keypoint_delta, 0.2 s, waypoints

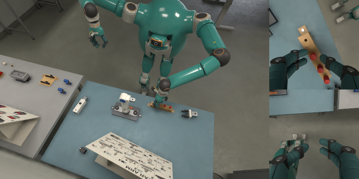R -237 664 753, 0 100 -2, -95 1 30, 24, tips 0 -21 146, 12 20 147, -12 20 147. L 159 906 441, 0 100 1, 73 -1 68, 27, tips 0 21 144, 12 -22 146, -12 -23 146. Base. Camera 967, -1 85 52, 100 1 0

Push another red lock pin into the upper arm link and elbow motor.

R500500500504501498495501501t500500500i500500500m500500500 L499501500499499497505500503t500498501i500504501m500504501
